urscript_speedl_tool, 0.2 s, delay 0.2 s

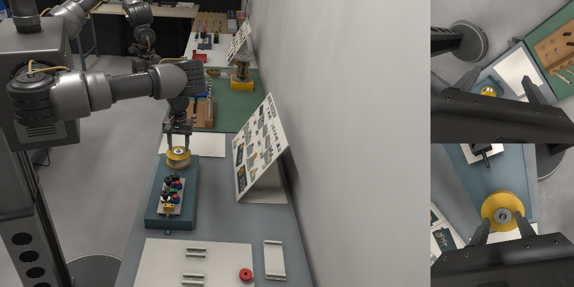R -114 730 1087, 0 100 0, -100 0 9, 54. L -261 568 1313, 0 100 0, 78 0 62, 90. Camera 1705, 2 54 84, 100 -4 0

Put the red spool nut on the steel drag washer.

speedl(in_tool([0.097, -0.050, -0.115, 0.00, -0.01, -0.04]), a=5) # right
rq_move(130) # right
speedl(in_tool([0.000, 0.000, 0.000, 0.00, 0.00, 0.00]), a=5) # left
rq_move(46) # left
